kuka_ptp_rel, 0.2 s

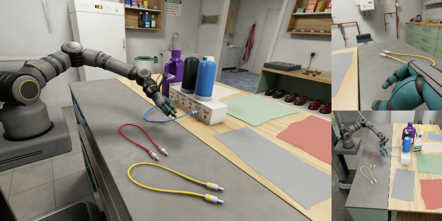R joints 137 -70 107 93 9 39 141, 553 -216 942, 60 -48 -64, -63 -78 -1, 15, tips 13 20 104, 13 59 106, 6 36 62. Torso joints 530. Base. Camera 164 -713 1248, 52 74 -42, 83 -55 5

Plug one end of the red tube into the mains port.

PTP_REL {A1 0.92, A2 -2.12, A3 -0.77, A4 -1.28, A5 1.20, A6 6.99, A7 3.53}
